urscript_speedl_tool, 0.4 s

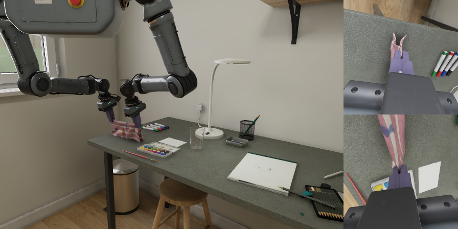R -170 349 1208, 18 96 24, 56 -30 78, 3. L -337 351 1330, 17 96 23, 56 -29 78, 3. Base. Camera 1199, 0 23 97, 100 -1 0

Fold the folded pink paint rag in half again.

speedl(in_tool([0.000, -0.152, 0.019, -0.28, 0.00, 0.00]), a=5) # right
rq_move(255) # right
speedl(in_tool([0.000, -0.151, 0.019, -0.28, 0.00, 0.00]), a=5) # left
rq_move(240) # left
set_base([0.000, 0.000, 0.000])
